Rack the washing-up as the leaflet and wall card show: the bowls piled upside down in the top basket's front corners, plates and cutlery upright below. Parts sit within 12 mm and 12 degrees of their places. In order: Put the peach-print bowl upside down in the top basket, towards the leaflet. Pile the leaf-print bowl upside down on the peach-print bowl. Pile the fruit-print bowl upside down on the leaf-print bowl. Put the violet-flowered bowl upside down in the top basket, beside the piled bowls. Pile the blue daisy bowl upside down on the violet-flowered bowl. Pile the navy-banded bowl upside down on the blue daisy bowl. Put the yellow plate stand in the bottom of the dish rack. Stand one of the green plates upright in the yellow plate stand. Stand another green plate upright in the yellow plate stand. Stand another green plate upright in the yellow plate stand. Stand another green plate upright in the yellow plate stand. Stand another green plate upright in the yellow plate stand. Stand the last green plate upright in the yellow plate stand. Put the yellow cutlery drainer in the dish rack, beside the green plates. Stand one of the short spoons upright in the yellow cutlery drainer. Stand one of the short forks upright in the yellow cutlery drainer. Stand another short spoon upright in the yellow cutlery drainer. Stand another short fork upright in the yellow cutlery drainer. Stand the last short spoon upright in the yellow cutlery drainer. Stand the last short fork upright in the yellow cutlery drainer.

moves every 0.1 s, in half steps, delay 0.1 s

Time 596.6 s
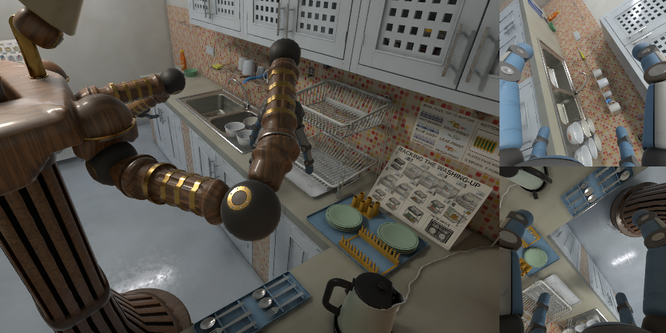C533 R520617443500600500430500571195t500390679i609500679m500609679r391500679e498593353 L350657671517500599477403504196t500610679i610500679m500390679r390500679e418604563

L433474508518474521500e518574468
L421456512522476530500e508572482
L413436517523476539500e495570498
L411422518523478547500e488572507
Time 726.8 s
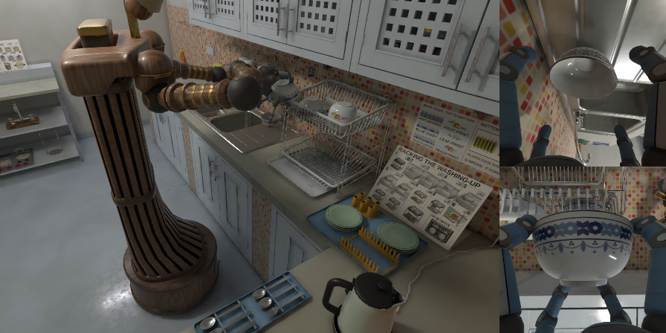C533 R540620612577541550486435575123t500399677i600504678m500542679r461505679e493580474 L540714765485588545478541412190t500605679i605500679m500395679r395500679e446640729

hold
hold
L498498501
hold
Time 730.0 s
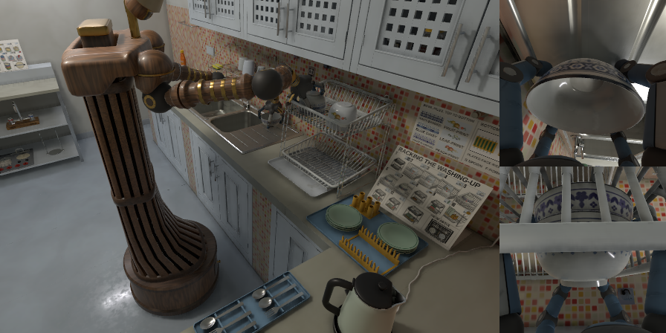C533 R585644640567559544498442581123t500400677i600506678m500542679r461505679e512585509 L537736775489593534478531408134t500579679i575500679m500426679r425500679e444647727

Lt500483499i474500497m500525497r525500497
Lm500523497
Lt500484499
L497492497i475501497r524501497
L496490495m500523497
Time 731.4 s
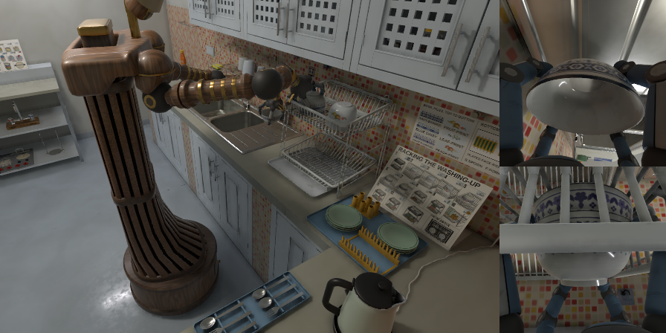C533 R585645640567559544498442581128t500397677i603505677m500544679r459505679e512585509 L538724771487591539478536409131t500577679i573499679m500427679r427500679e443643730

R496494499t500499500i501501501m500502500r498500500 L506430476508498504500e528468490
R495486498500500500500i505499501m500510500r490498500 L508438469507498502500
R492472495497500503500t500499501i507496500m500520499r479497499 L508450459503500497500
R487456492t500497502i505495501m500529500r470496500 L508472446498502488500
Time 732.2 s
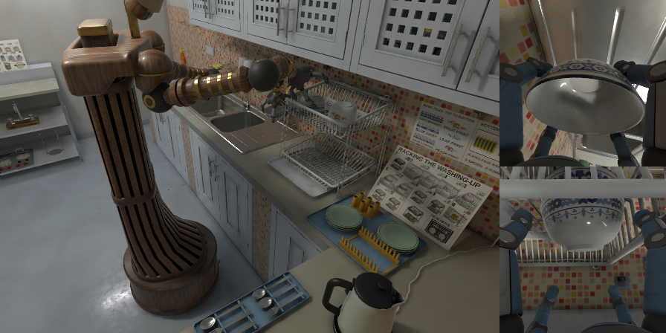C533 R579630637569558544497442581187t500389679i610501679m500596680r407501680e508575504 L543716747507594535481535408131t500577679i573499679m500427679r427500679e434648736

R454468468505500490500e485494465 L510534411480508469500e453564500
R447476466504500492500e484498463 L509530414480510469500e452566496
R443486461504500494500t500501500e483502459 L506520417480510467500e447564496
R441494460502500495500e482504457 L500508423480510469500e445562495
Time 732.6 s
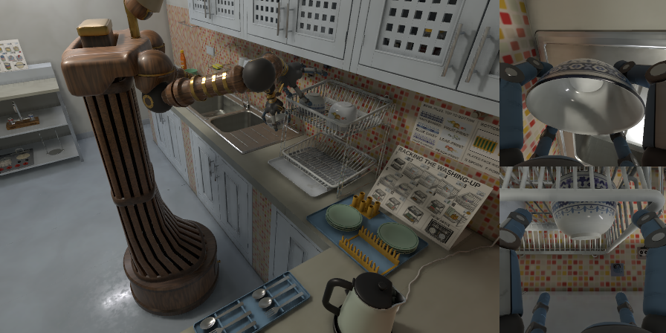C533 R568624629572551546493439579195t500388678i610500679m500609679r391500679e503573494 L547722727532593520482526405131t500577679i573499679m500427679r426500679e422662737

R439498461503500497500e484506461 L496494429480510469500m502523497e444558493
R438500463t500501500e483506466 L491484433480510469500e442554491
R440502464501500497500e485504469 L486470439480510469500e440550492
R443502465e483502472 L481456443481512471500e440546492
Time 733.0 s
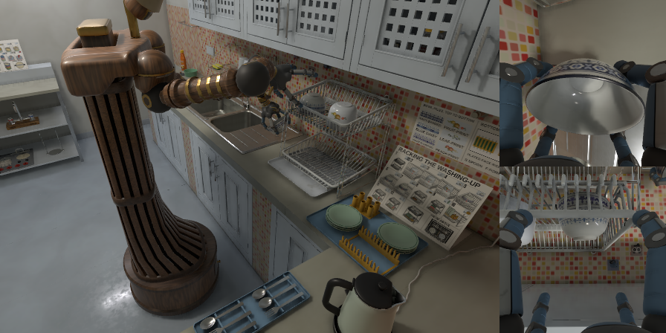C533 R555624621573549547491438578195t500390679i610500679m500609679r391500679e498574485 L546719712553584504481517403131t500577679i573499679m500427679r427499679e408674735

R445498467e482498473 L471440451483512472500e438540493
R446494469500500500500e482494475 L465428455483512472500e436534493
R446488469e480492473 L465418457482512473500e440528494
R456488473e482492479 L466414459482512473500e447524494
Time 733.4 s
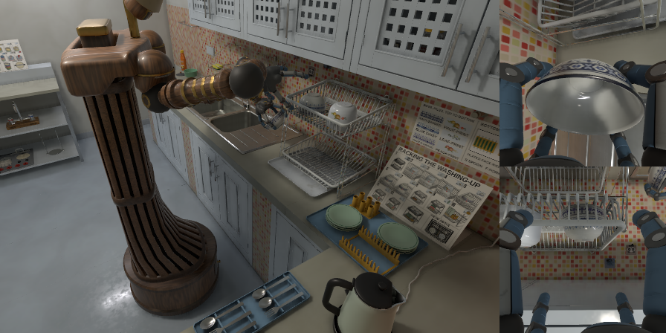C533 R543623614574548547491438578195t500390679i610500679m500609679r391500679e493572478 L540703701570571489475509404131t500577679i573499679m500427679r427499679e393683734

R478492487500500500500e491496493 L463410462482512473500e449522493
R495498498e501500502 L460406466482514473500e450520492
Re503502503 L460406466482514473500e455518489
L461404463482512473500e462518488
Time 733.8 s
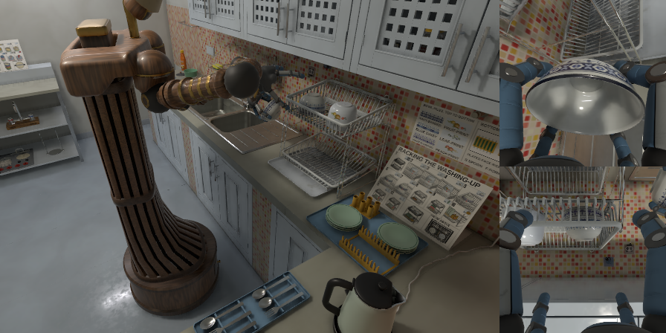C533 R540622612574548547491438578195t500390679i610500679m500609679r391500679e492571476 L532682692581552473467503406130t500577679i573499679m500427679r427499679e382688732

L463402462482512473500i476502497r524502497e468516488
L461402463484512474500e474514486
L458404462484512474500e475516484
L460406459482514473500e479518482
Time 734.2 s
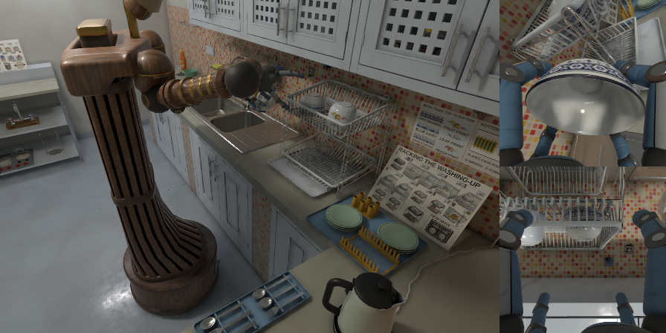C533 R540622612574548547491438578195t500390679i610500679m500609679r391500679e492571476 L524660684587531461459498409130t500577679i573500679m500427679r427499679e375691728

L463406462482514473500e485516482
R497498499 L465408464482512473500e489516483
L465412462483512472500e492518479
L469428467485512476500e497516480
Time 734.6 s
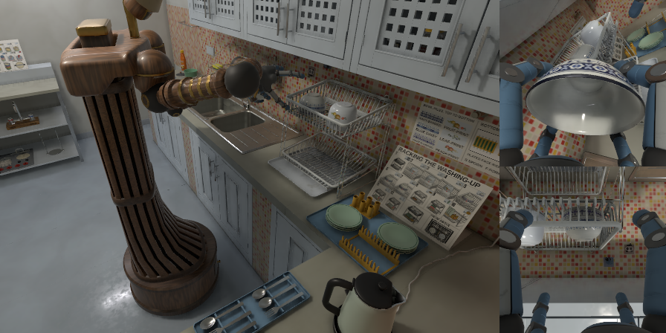C533 R540622612574548547491438578195t500390679i610500679m500609679r391500679e492571476 L516639675586507450450496413130t500577679i573500679m500427679r427499679e372695724

L483462483491506486500e500508489
Le501504497
L498498501
L498498501i476501497r524503497
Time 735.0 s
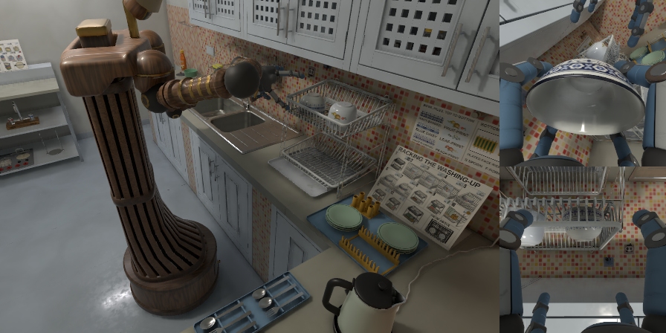C533 R540622612574548547491438578195t500390679i610500679m500609679r391500679e492571476 L514634673585501448448495415130t500577679i573500679m500427679r427499679e371696723

hold
hold
R495498498 L497500499
L497502499
hold
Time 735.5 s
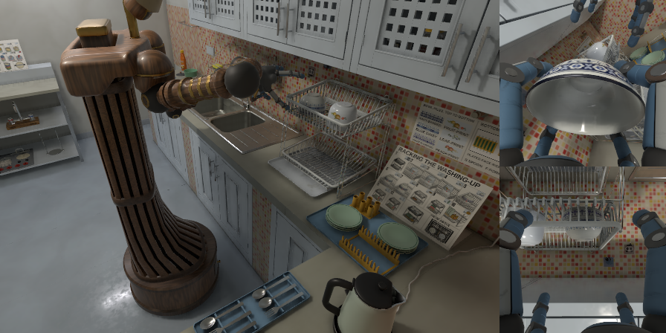C533 R540622612574548547491438578195t500390679i610500679m500609679r391500679e492571476 L514635673585500448448496415130t500577679i573500679m500427679r427499679e371697722

hold
R489500510512498510500
R480502522522496520500
R477504525525494523500e506552483
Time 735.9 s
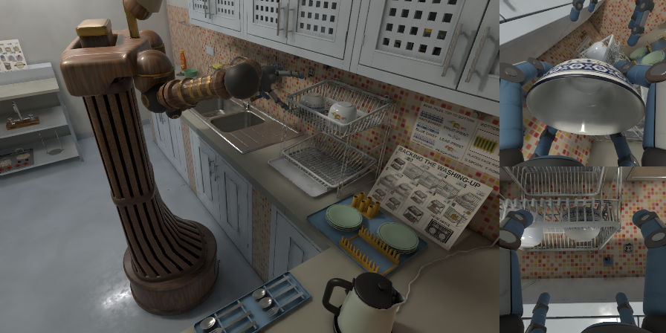C533 R538622614570549551494433574195t500390679i610500679m500609679r391500679e492576475 L514635673585500448448495415130t500577679i573500679m500427679r427499679e371697722

R477504525528492524500e503554484
R477504525528494524500
R475504524528494524500
R474504527527492522500
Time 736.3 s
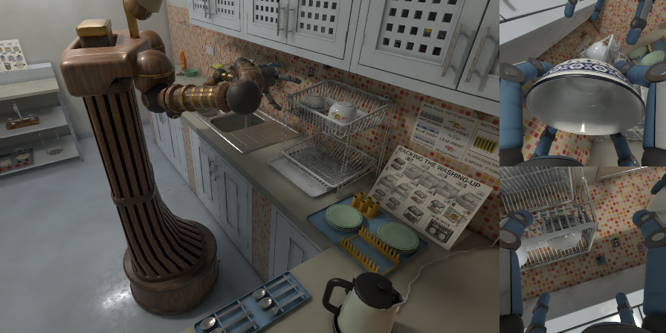C533 R533624621559550564505419558195t500390679i610500679m500609679r391500679e494589471 L514635673585500448448496415130t500577679i573500679m500427679r427499679e371697722

R472506527525492523500
R472506527526492525500
R474504527528494524500e502574495
R475504526527494522500e501576497
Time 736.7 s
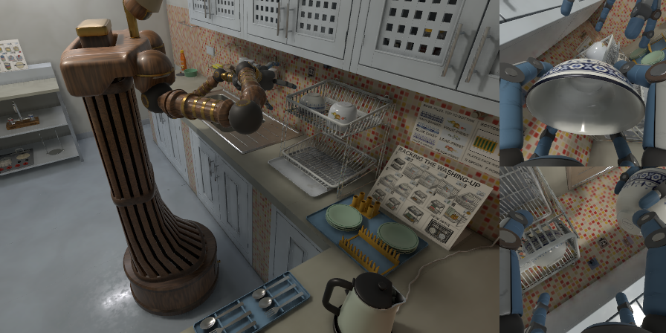C533 R528625627546545576519411542195t500390679i610500679m500609679r391500679e494605470 L514635673585501448448496415130t500577679i573500679m500427679r427499679e371697722

R475506526527494522500e500578506 Lr524504497
R476508528526494525500
R474510529526492525500
R474510527527492522500
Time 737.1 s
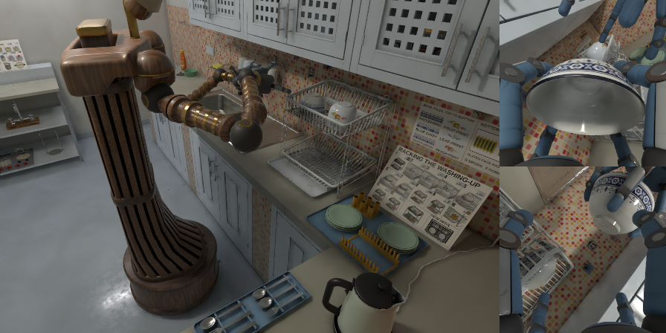C533 R522626634535536586534409524195t500390679i610500679m500609679r391500679e494623471 L514635673585500448448496415130t500577679i573500679m500428678r427500679e371697722

R475506524527494522500
R475506526527494522500
R474508529528494524500
R474508527528494524500
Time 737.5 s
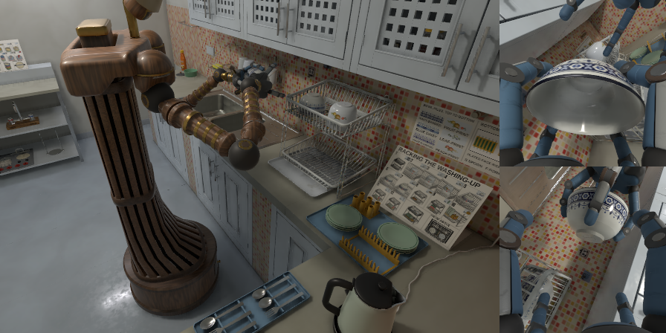C533 R517628640526523594549413508195t500390679i610500679m500609679r391500679e491644476 L514635673585501448448496415130t500577679i573500679m500428678r427500679e371697722

R477506523525494521500
R486504514515496512500e490536512
hold
hold
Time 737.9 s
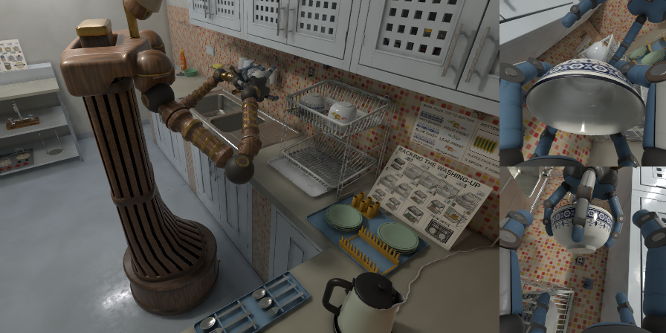C533 R513629645520512597560420497195t500390679i610500679m500609679r391500679e488654478 L514635673585500448448496415130t500577679i573500679m500428678r427500679e371697722

R497498499500500500500
R497498503
R502500523
R508502544
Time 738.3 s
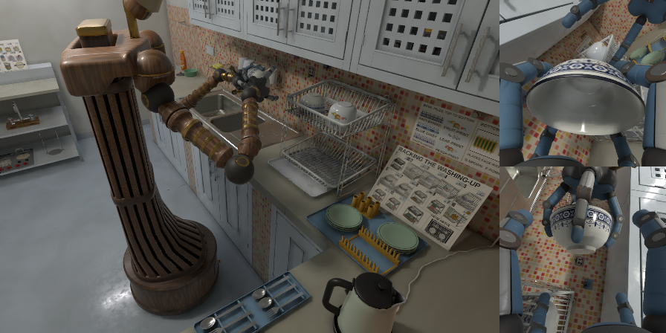C533 R513629646520512597560420497195t500390679i610500679m500609679r391500679e489655481 L514635673585500448448496415130t500577679i573500679m500428678r427500679e371697722

R507504555
R505506556500500500500
R505506554
R508504550
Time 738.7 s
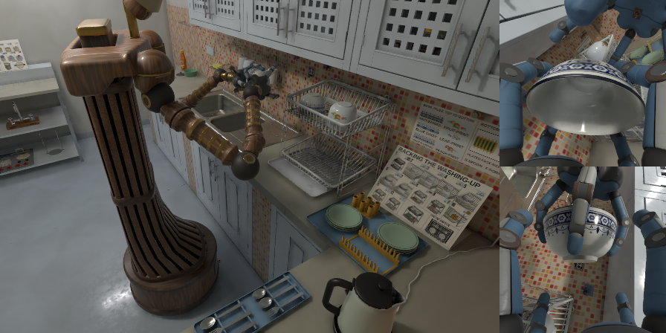C533 R515631658520512597560420498195t500390679i610500679m500609679r391500679e495659494 L514635673585500448448495415130t500577679i573500679m500428678r427500679e371697722

R510504550500500500500e523502551
R508504546e521498546
R503502526
Li476502497m502522498r524504497
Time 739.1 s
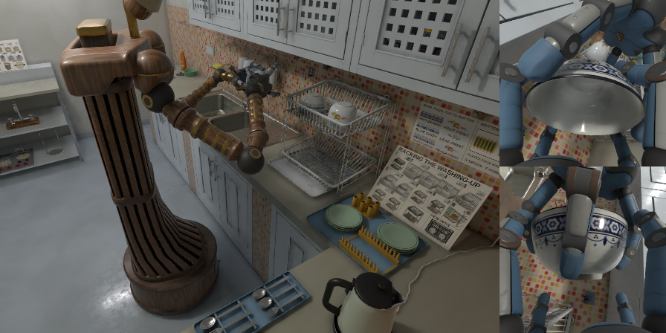C533 R518632669519513597560420498195t500390679i610500679m500609679r391500679e499659503 L514635673585500448448495415130t500577679i573500679m500428678r427500679e371697722

hold
Rt500504500i497500500m500497500r503500500
R499498496t500506500i495500500m500495500r505500500
Rt500501500i495500500m500495500
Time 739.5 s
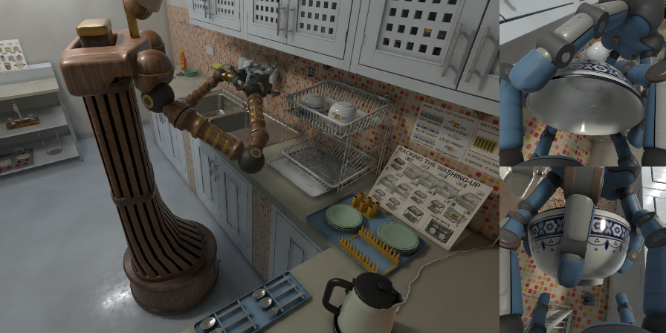C533 R518632669520512597560420498195t500392678i608500679m500608679r392500679e499659503 L514635673585500448448495415130t500577679i573500679m500428679r427500679e371697722

Ri495500500m500495500r504500500
Ri495500500m500495500r504500500
Ri496500500m500495500r504500500
Ri496500500m500496500r504500500
R499498496i496500500m500496500r504500500
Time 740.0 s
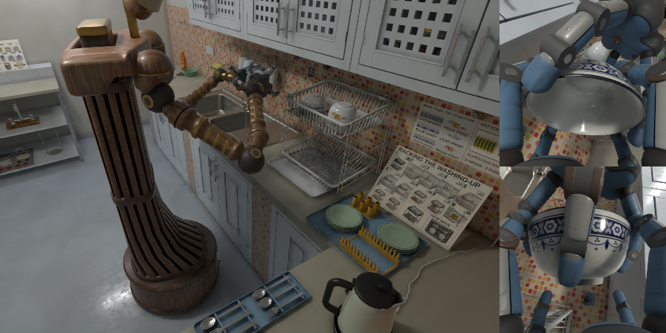C533 R518632669520512597560420498187t500391678i600500679m500597679r402500679e499659503 L514635673585500448448495415130t500577679i573500679m500428679r427500679e371697722

Ri501500500m500496500r504500500
Ri501500500m500496500r504500500
R497498499m500496500r504500500
Rm500496500r504500500
Rm500496500r504500500
R499500496m500496500r504500500
Rm500495500r504500500
Rr504500500
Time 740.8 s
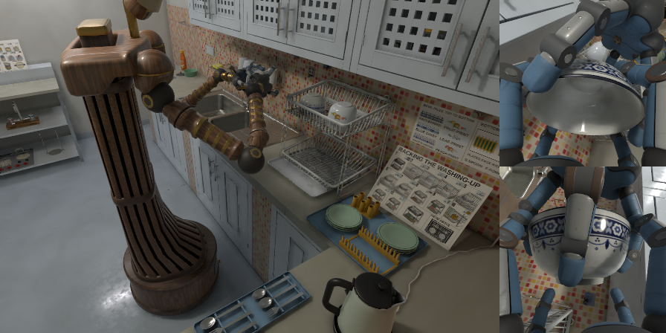C533 R518632669520512597560420498180t500391678i601500679m500590679r409500679e498659503 L514635673585500448448495415130t500577679i573500679m500428679r427500679e371697722

Rm500495500r504500500
Rm500495500r504500500
R497500499r504500500
R497498499m500495500r504500500
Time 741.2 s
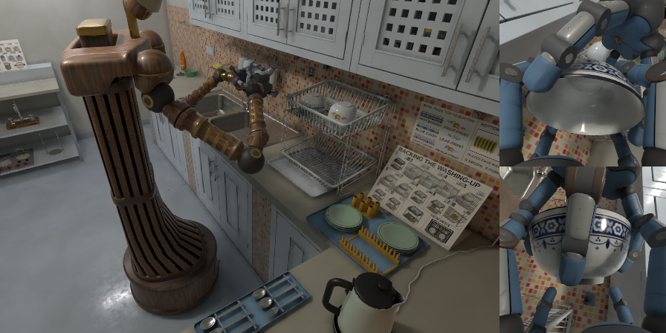C533 R518632669520512597560420498173t500391678i602500679m500584679r414500679e498659503 L514635673585500448448496415130t500577679i573500679m500428679r427500679e371697722

Rm500495500r504500500
Rm500495500r504500500
Rm500495500r504500500
Rm500495500r504500500
Rm500495500r504500500
Rm500495500r504500500
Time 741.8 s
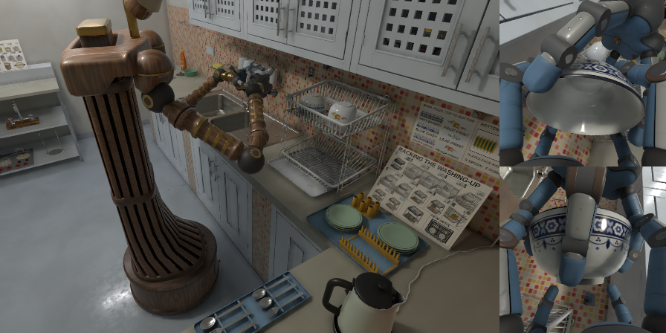C533 R518632669520512597560420498166t500391678i602500679m500576679r420500679e499659503 L514635673585500448448496415130t500577679i573500679m500428679r427500679e371697722

Rm500495500r505500500
Rm500495500r505500500
R497498499m500495500r505500500
Rm500495500r505500500
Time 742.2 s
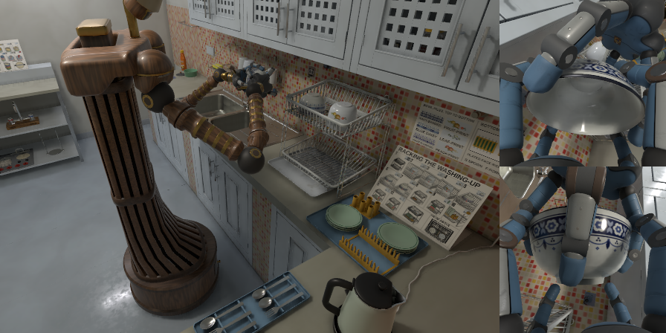C533 R518632669520512597560420498161t500391678i602500679m500571679r425500679e499659503 L514635673585500448448496415130t500577679i573500679m500428679r427500679e371697722

Rm500495500r505500500 Li476503496m503522497
Rm500495500r505500500
Rm500495500r505500500
Rm500495500r505500500
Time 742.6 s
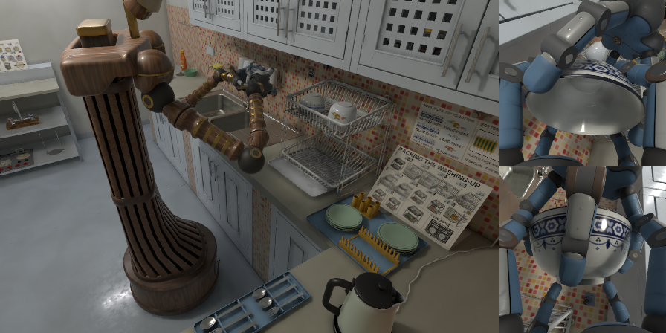C533 R518632669519513597560420498155t500390678i602500679m500565679r431500679e499659503 L514635673585500448448496415130t500577679i573500679m500428679r427500679e371696722

Rm500495500r505500500
Rm500495500r505500500
Rm500495500r505500500
Rm500495500r505500500
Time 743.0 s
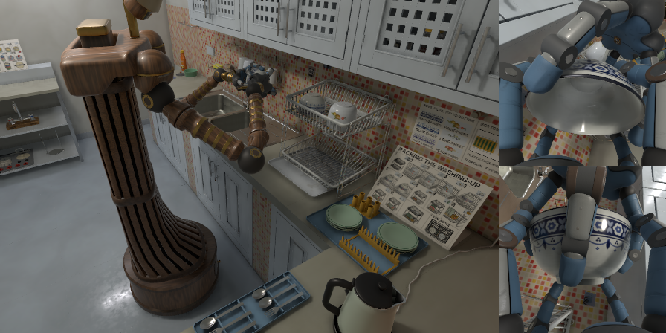C533 R518632669519513597560420498150t500390678i602500679m500560679r436500679e499659503 L514635673585501448448496415130t500577679i573500679m500428679r427500679e371696722

Rm500495500r505500500
Rm500495500r505500500
Rm500495500r505500500
R499500496m500495500r506500500
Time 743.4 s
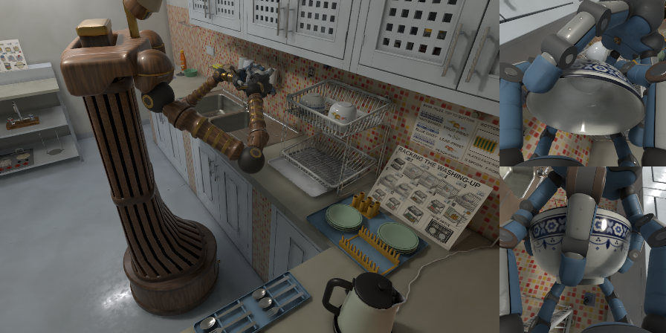C533 R518632669519513597560420498145t500390678i602500679m500554679r442500679e499659503 L514635673585501448448496415130t500577679i573500679m500428679r427500679e371696722

Rm500495500r506500500
Rm500495500r506500500
R497496499m500495500r506500500
Rm500495500r506500500
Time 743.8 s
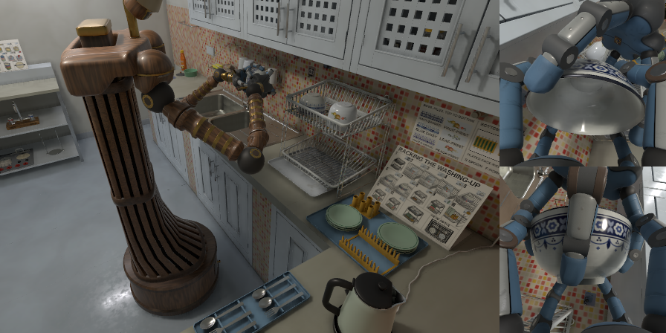C533 R518632669519513597560420498139t500390678i602500679m500548679r448500679e498659503 L514635673585500448448496415130t500577679i573500679m500428679r427500679e371697722

Rm500495500r506500500
Rm500495500r506500500
Rm500495500r506500500
Rm500495500r506500500
